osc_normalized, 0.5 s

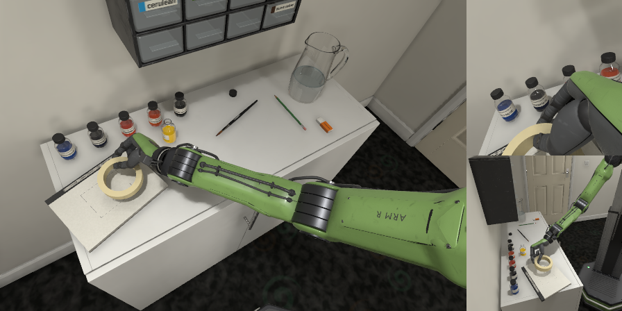R 648 -387 76, 72 32 -61, 41 -91 0, 1, tips 14 35 124, 18 57 126, 6 45 63, -10 43 56. Camera 348 -67 708, 3 -55 -83, -97 -22 11

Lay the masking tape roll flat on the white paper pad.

[0.145, 0.109, -0.246, 0.011, 0.007, 0.046, 1.00, 0.006, 0.001, 0.000, 0.000, 0.000, 0.000, 0.000, 0.000, 0.000, 0.000, 0.000, 0.000]
